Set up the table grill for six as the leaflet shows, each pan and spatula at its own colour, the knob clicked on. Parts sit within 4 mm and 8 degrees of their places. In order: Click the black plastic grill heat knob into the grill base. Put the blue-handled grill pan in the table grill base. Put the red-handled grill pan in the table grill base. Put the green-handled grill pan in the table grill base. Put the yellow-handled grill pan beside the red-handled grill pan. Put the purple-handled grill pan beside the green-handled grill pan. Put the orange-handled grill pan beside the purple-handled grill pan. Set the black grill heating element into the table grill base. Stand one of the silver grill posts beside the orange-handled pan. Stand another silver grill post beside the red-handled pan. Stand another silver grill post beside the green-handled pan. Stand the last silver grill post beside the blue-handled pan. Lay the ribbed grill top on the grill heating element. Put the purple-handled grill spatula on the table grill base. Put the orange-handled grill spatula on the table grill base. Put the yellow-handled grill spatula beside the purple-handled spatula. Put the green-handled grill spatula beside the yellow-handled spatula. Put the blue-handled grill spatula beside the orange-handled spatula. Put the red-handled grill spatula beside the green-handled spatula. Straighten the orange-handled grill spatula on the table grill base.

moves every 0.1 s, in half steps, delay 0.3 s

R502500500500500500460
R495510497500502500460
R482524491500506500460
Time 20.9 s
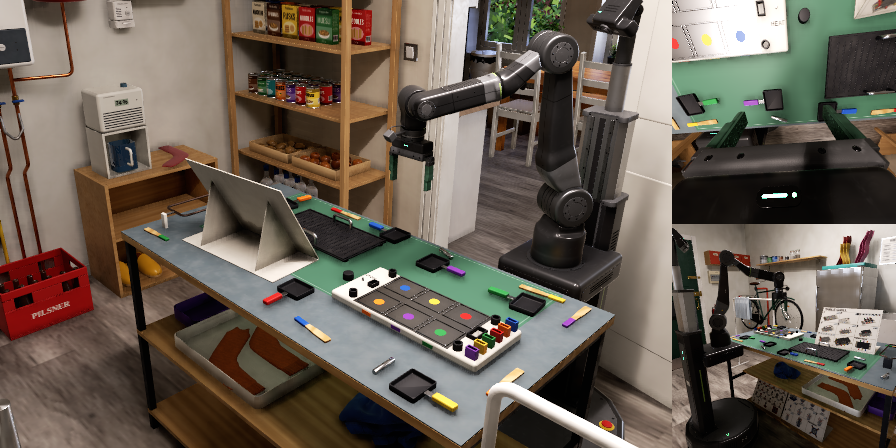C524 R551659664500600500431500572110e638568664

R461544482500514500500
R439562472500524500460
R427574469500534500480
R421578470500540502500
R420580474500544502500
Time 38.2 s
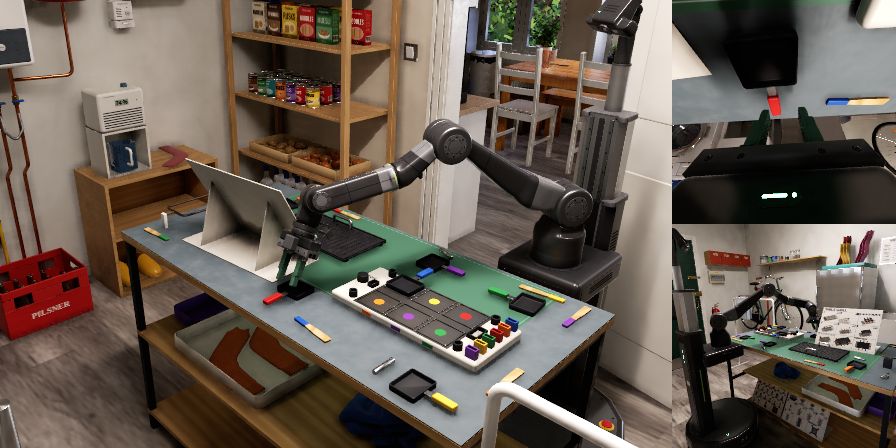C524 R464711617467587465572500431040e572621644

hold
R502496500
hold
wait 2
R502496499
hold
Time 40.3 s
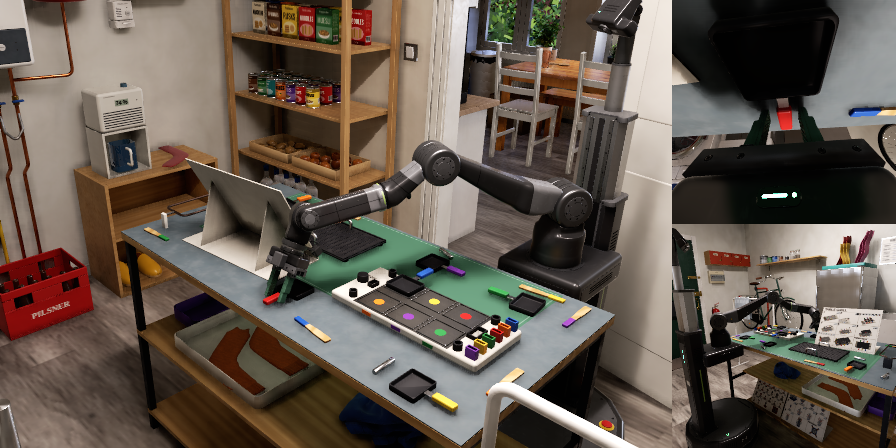C524 R459722616466587464571500430040e565635643

hold
hold
hold
hold
R504478501
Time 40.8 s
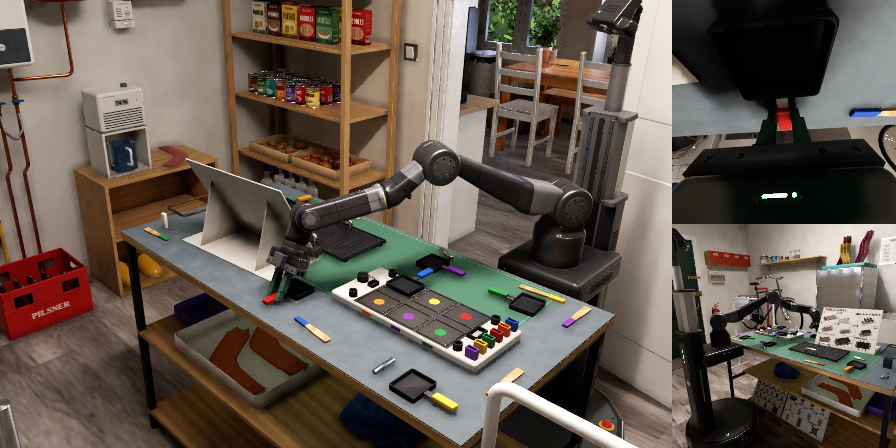C524 R459722616465587465571500430019e566635643

R506460500500498500500
R521450497506490501500
R543454494512482501500
R575458490520468503500
R602464489528454503500
R616468488534442503500
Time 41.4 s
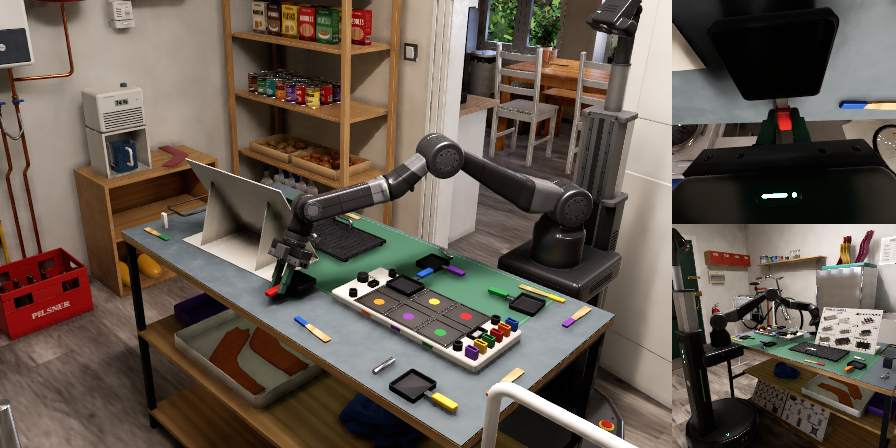C524 R462715615466587465575503434019e568630643

R621476487537432501500
R619480487535428499500
R613482485534426496500
R608486488531426493500
R606488490529424491500
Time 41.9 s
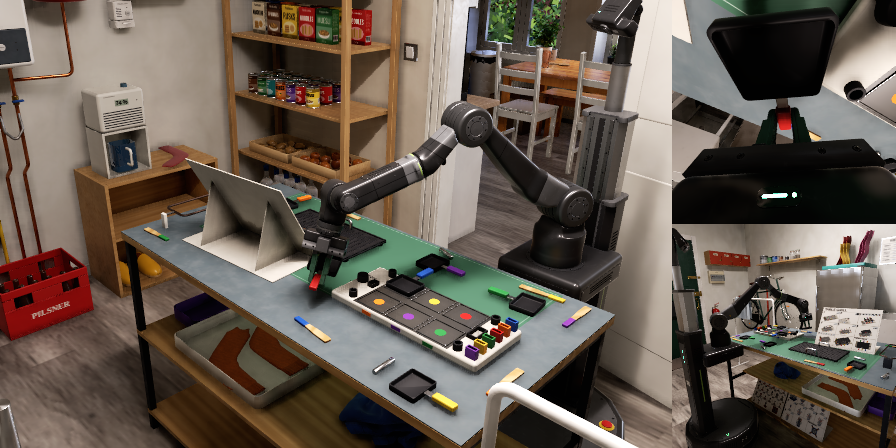C524 R490707612478595477597518482019e582608639

R603488491525424490500
R599490490522424487500
R598492490520424485500
R596494487519424482500
R598494488516424479500
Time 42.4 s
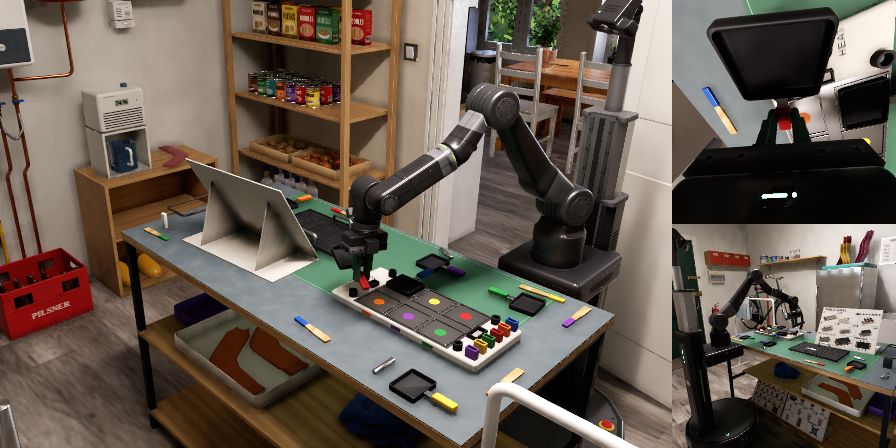C524 R518703609495600493584508553019e596596634

R600496488512424476500
R604496489509424473500
R606498488507426471500
R609500484504426468500
R612506483503428466500
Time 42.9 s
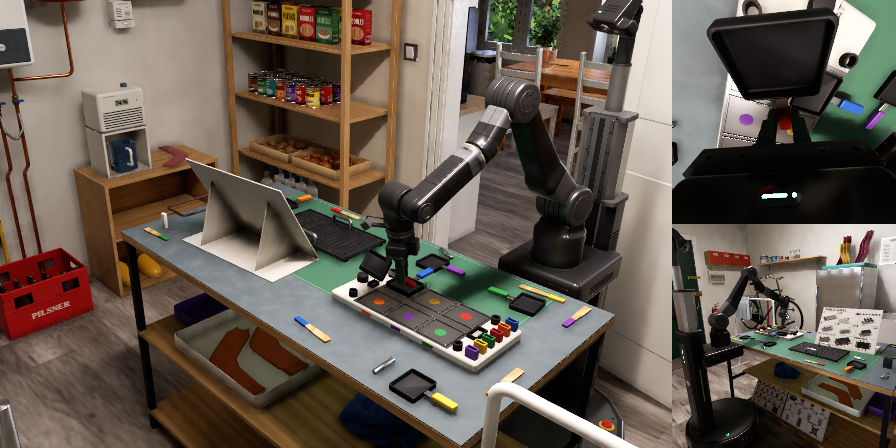C524 R545703606512599511527486595019e606590629

R616510482499430465500
R620514481497434464500
R611522485496446468500
R592528488496460474500
R565526494498474483500
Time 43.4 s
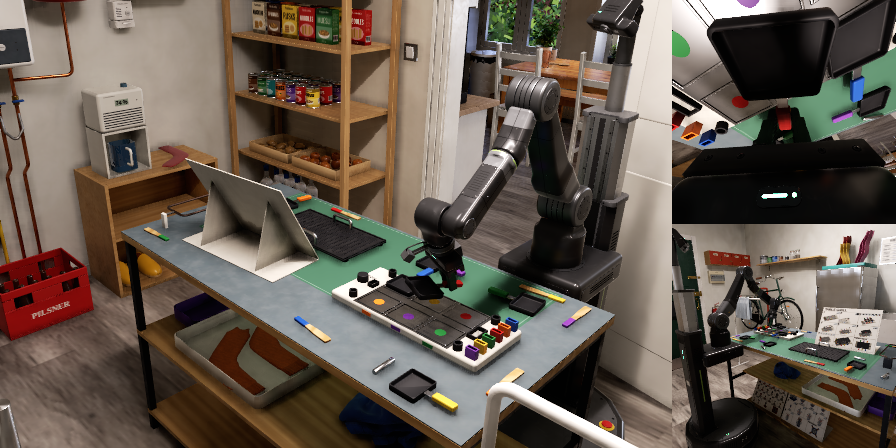C524 R575704601529592527456488589019e616588622

R540520496498486491500
R521512499497494495500
R506504500
hold
hold
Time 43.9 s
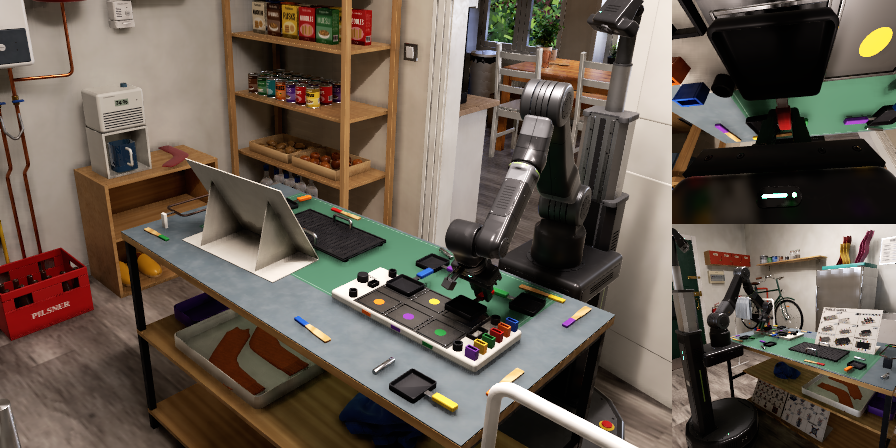C524 R594711599536587535431499573019e622589615

hold
hold
hold
R500500502
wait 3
R499504504
R499510506
R499512506
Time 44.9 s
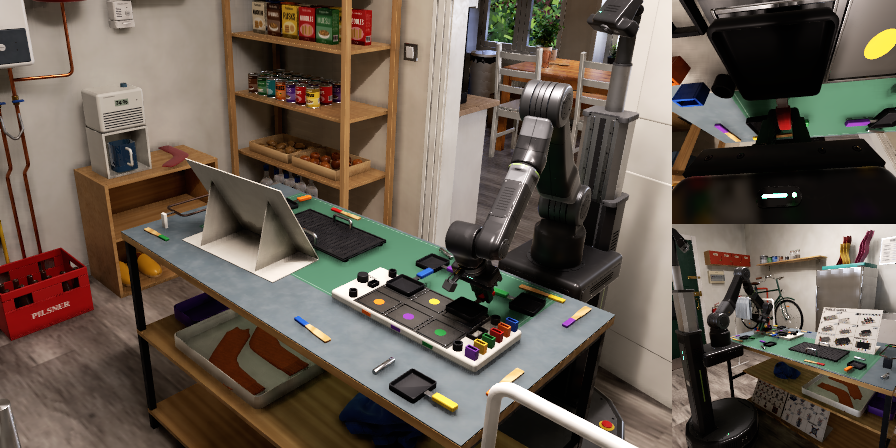C524 R594711599536587534431500572019e621589614

R501510504
R501506502
hold
hold
R501502502
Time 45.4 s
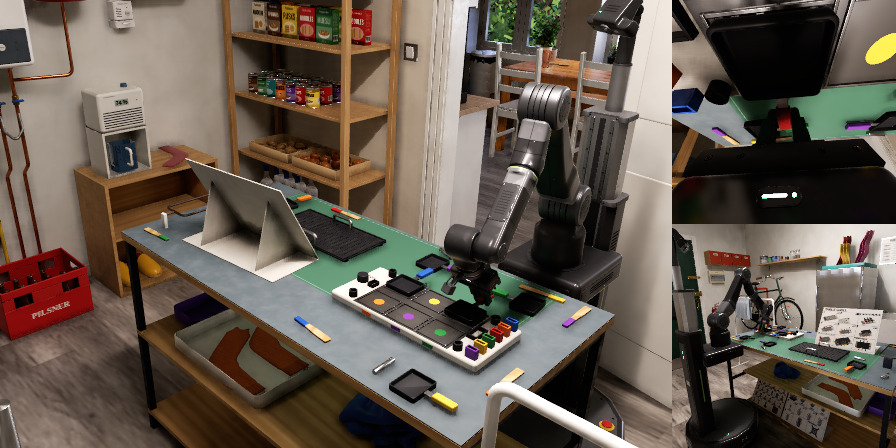C524 R594714599536587534431500573019e620591613

R501504502
hold
hold
hold
R501500502502500499515
R501500502502500499513
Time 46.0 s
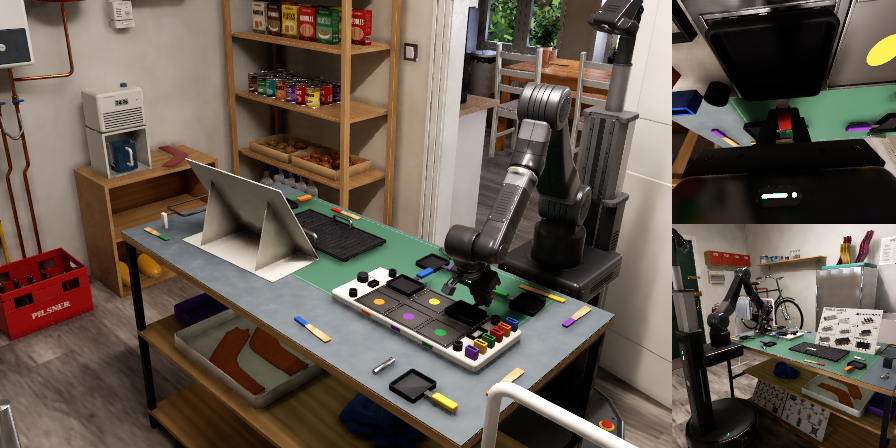C524 R594715599536587534431500573019e620591613

hold
hold
hold
hold
R502490500
R500472500
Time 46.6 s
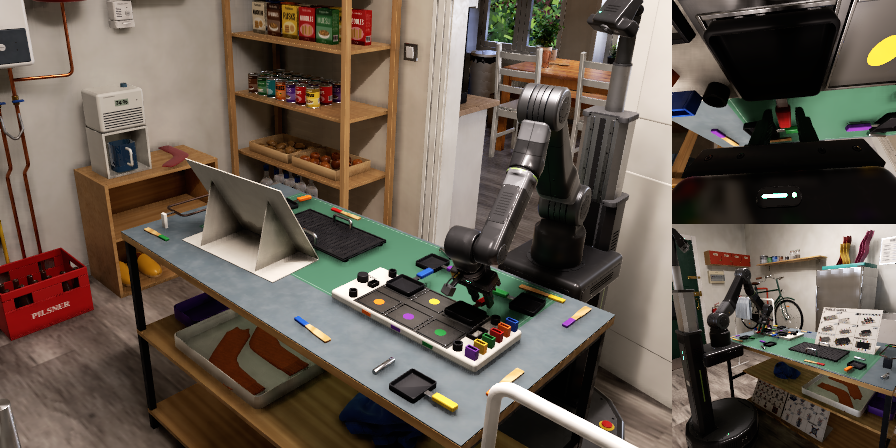C524 R594715600536587535431500573032e620591613

R504462507499508504500
R514464518499524512500
R524474529499544520500
R531482539499564527500
R537492542498576526500
R537498540496582524500
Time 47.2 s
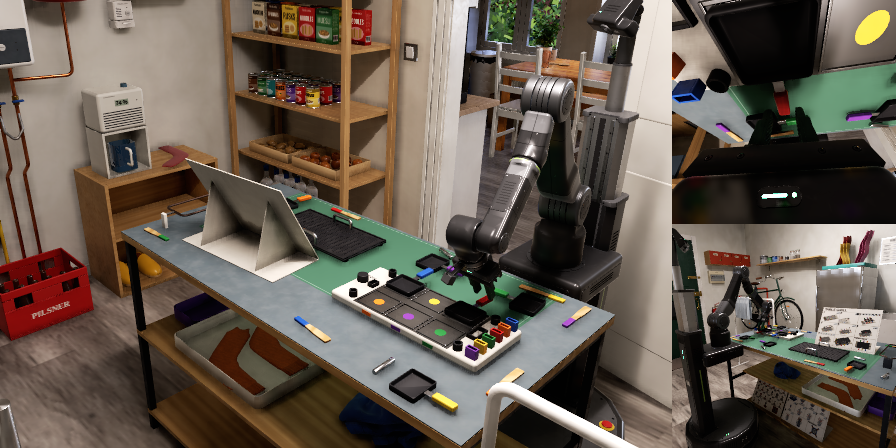C524 R595708601535588531437497578032e624586618

R535504540495584519508
R535508540492586515500
R533512539491582510500
R532516537492574506500
R527518532493558502500
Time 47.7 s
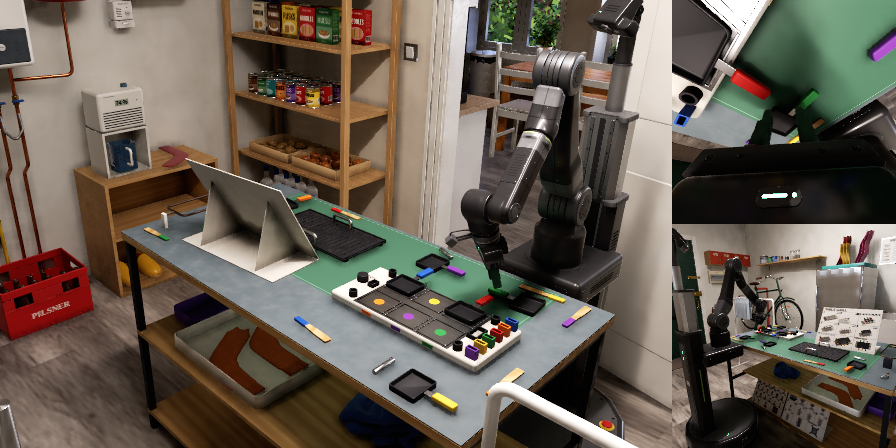C524 R604707612528596506505492600032e634574635

R519520523494540500500
R511516515496524499500
R505508505
hold
hold
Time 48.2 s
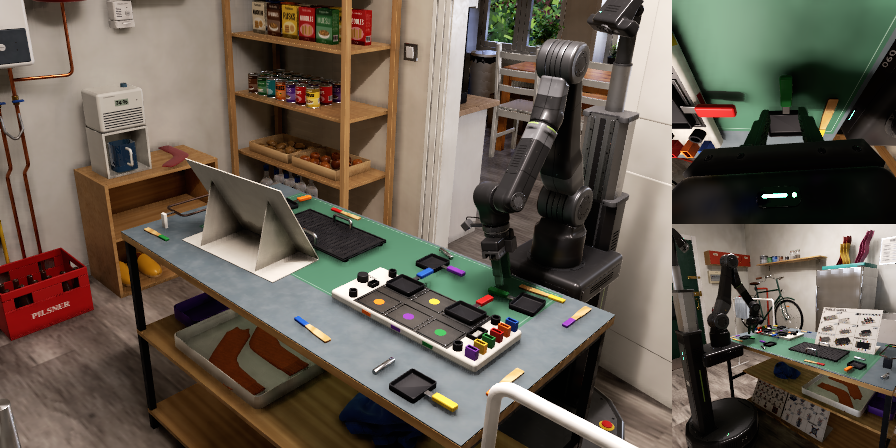C524 R612711621520597484562500578040e638571645

hold
R502518500
R502534500
R500538500
R500532500
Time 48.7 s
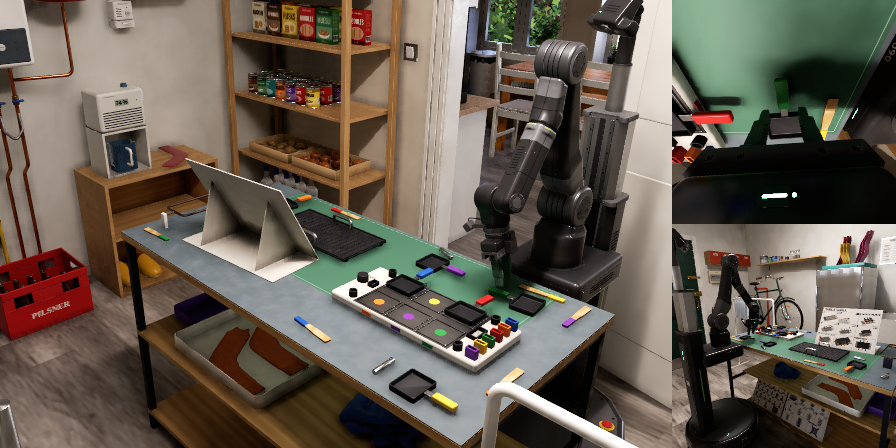C524 R612713621519597483565500576040e637571644

R502526500
R502518500
hold
hold
R502500500500500500460
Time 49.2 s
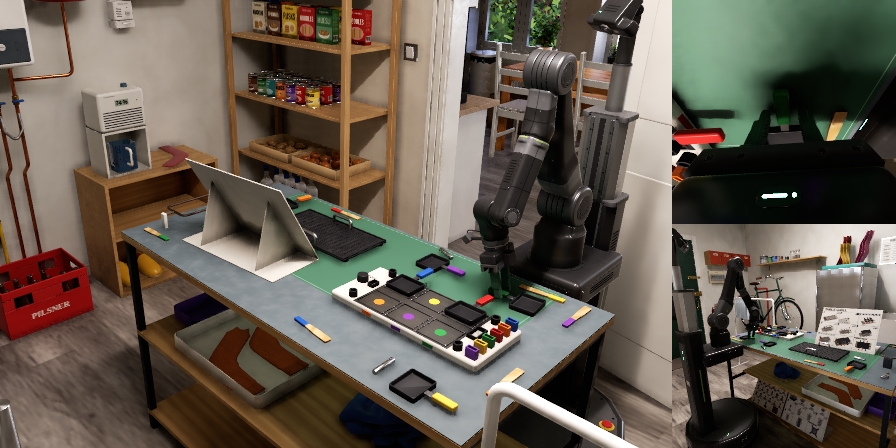C524 R613722621520597483565500576040e629576637

hold
hold
hold
hold
hold
hold
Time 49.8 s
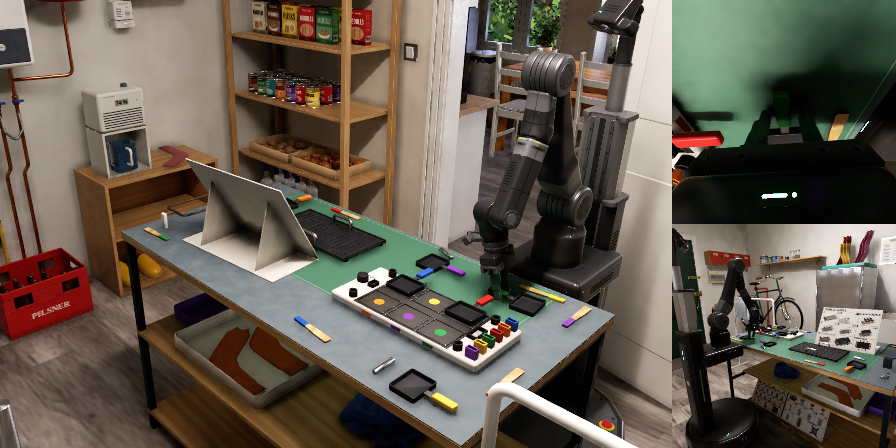C524 R613723621519597483565500576030e628576636

hold
R500480502
R498462500
R488448491500492502500
R475442475501484502500
R453444451501472504500
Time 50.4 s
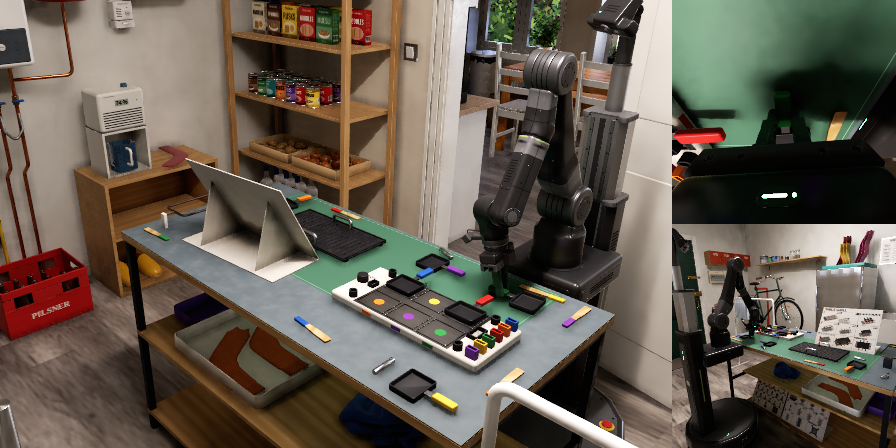C524 R612720621519597483565500576019e629575637

R435452432501460504500
R423462423501452504500
R419472420501448504500
R420480418501444504500
R418486417501440504500
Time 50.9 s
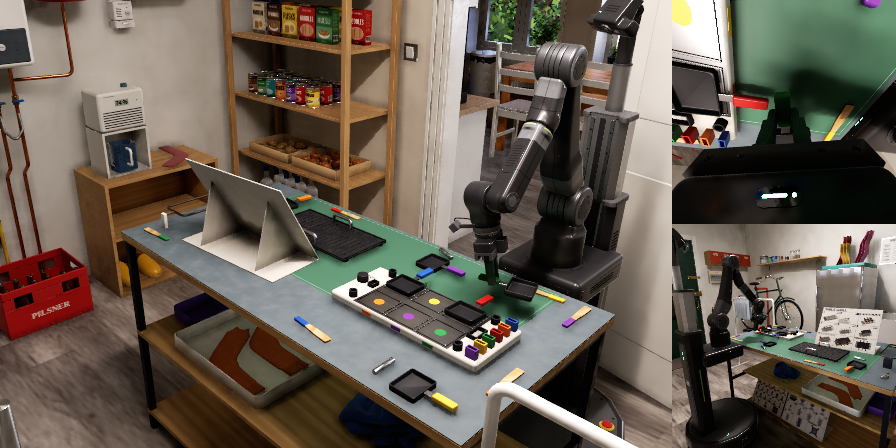C524 R600706609520597489544501590019e636572641

R417490419501438502500
R417494419502438500500
R418500417502440499500
R420506416501442496500
R422514418501446496500
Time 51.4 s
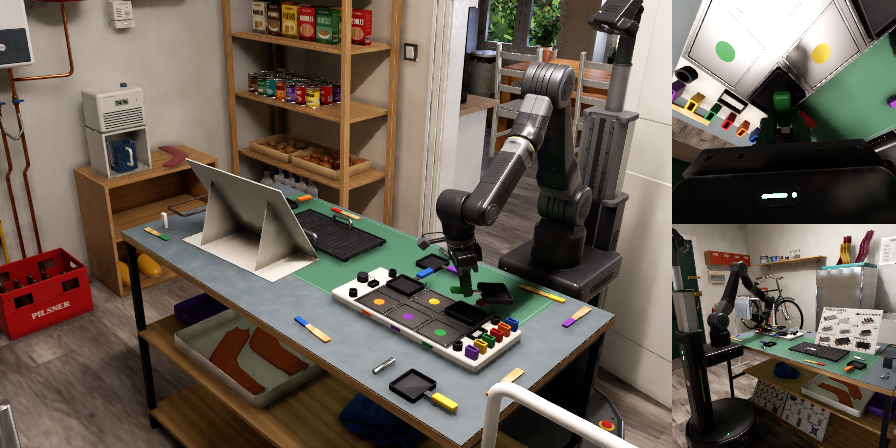C524 R577701586519598503489499599019e625581626

R425522421501452496500
R435530430501462496500
R444534443501472496500
R460528461499480498500
R477520478499488498500
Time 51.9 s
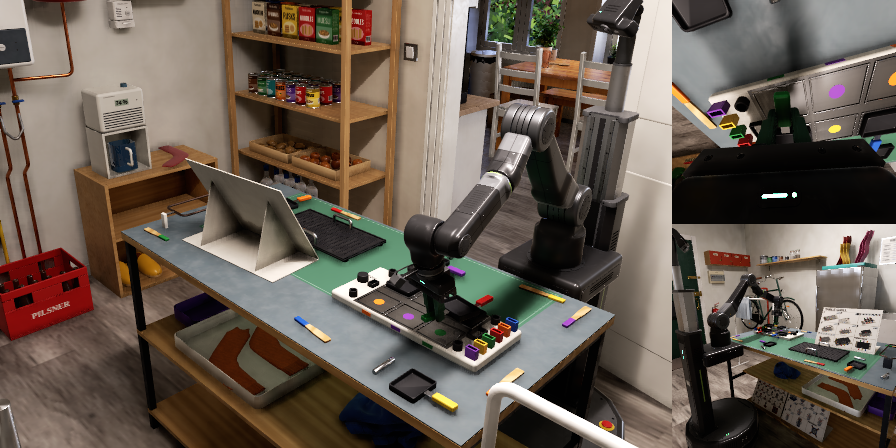C524 R556705564519597515441499581019e610602607

R492508492
hold
hold
hold
hold
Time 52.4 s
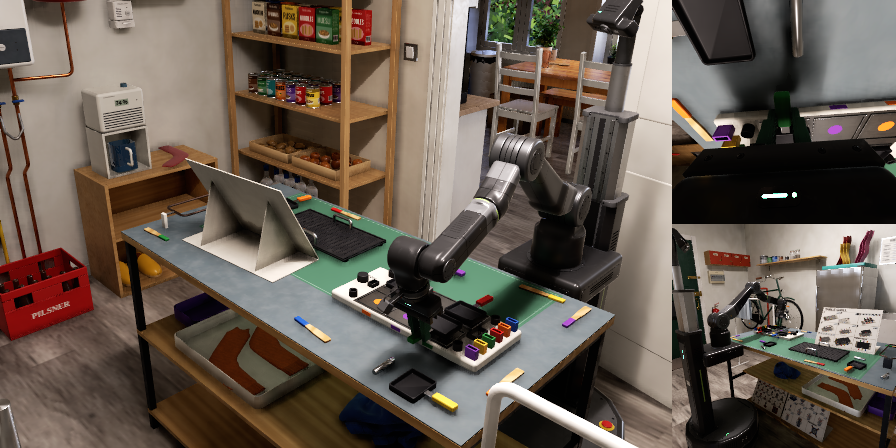C524 R548712556519597518431500573019e603617598

R502506500
R502514500502498500500
R502516500
R502512500500500500500
R501506502
hold
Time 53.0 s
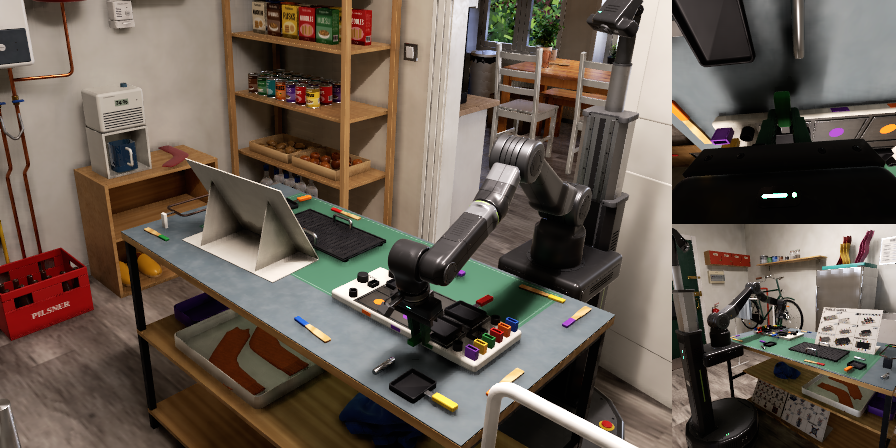C524 R548714556519597518431500572019e603618598

hold
R501500502500500500515
R501500502500500500513
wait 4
R500494500
R500478500
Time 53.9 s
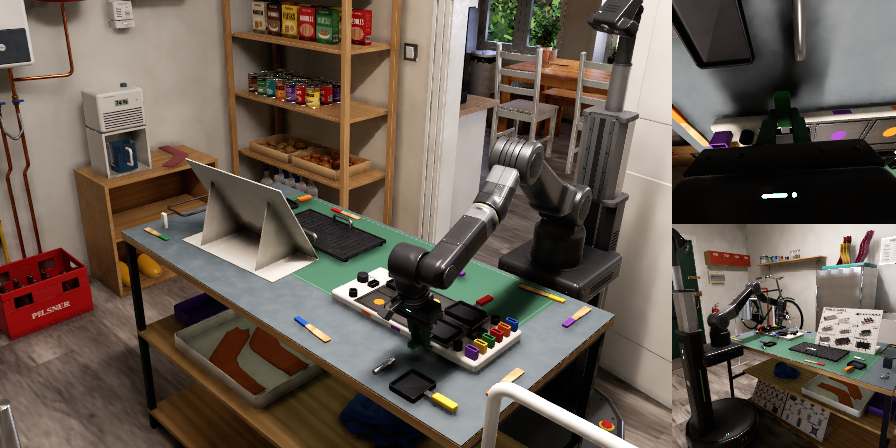C524 R548715556519597518431500572019e603619597

R502464499500502502500
R504462484500514506500
R505472464502532509500
R507484440502556515500
R509494424503576521500
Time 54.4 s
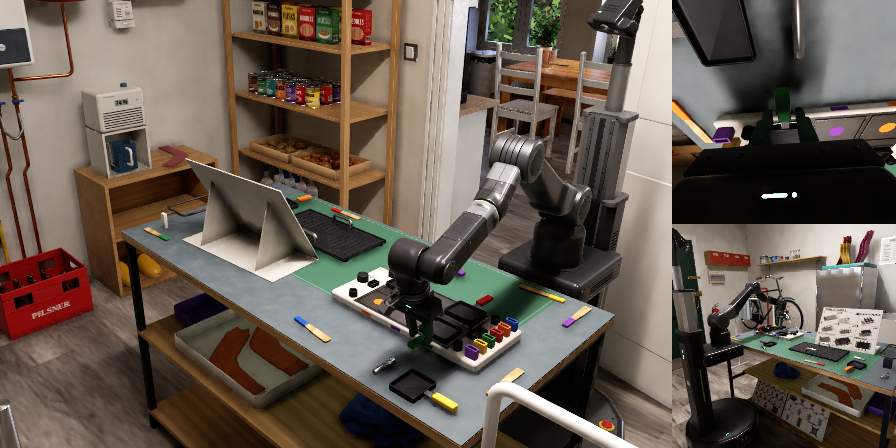C524 R548711555518597518431500573032e604617598

R507502421501586521500
R507506423499590520508
R506510425497594520500
R507512423495594519500
R506516425494586515500
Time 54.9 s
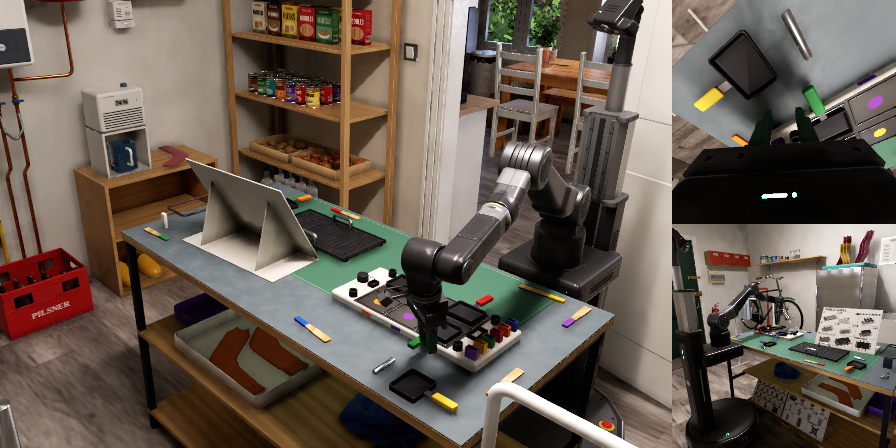C524 R550708539512599511482491598032e607621592

R508516428493574511500
R506514444494554509500
R505512462495532505500
R502506482498516501500
hold
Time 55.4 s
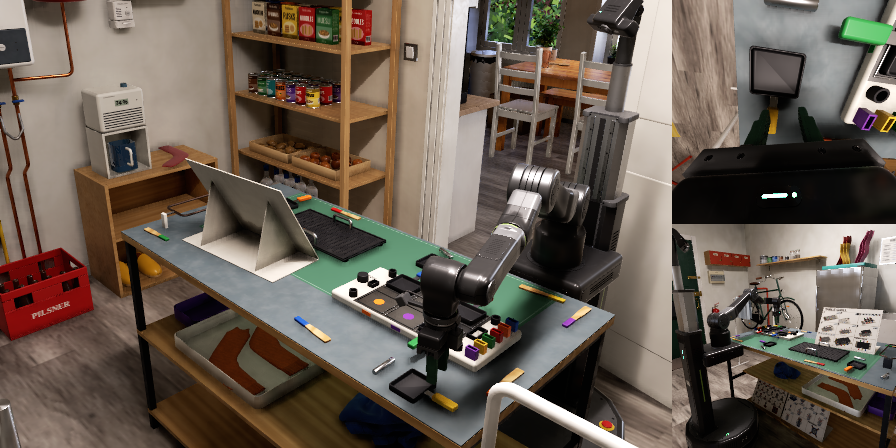C524 R551712518502600502560497580040e611632583

hold
R501496502
hold
hold
R502516500498500501500
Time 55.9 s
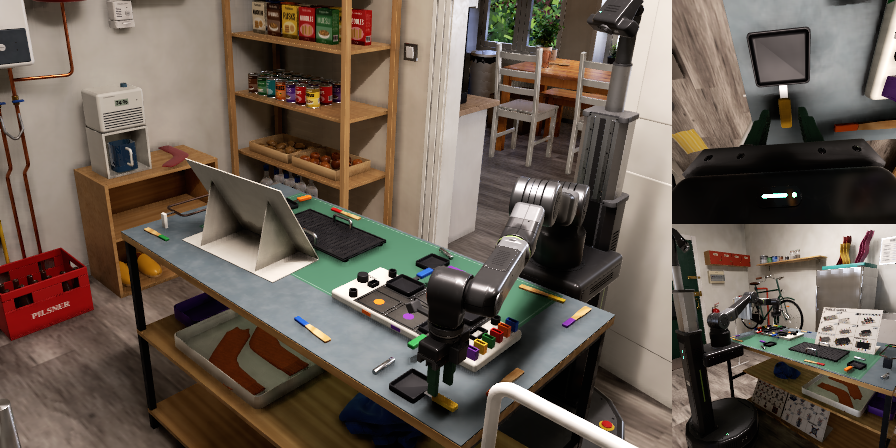C524 R552714512500600501572499569040e611637581

R504532501
R503536503
R501530502
R501522502
R501514502
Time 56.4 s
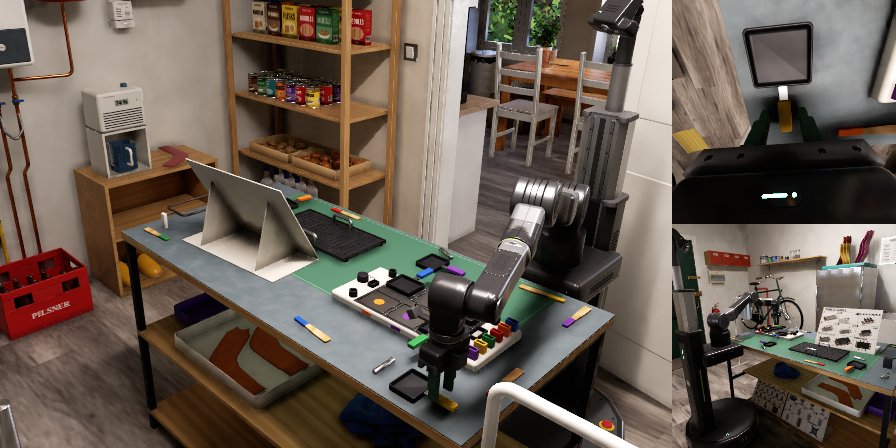C524 R552718512500600500572500569040e612637581

hold
hold
R501498502500500500460
hold
hold
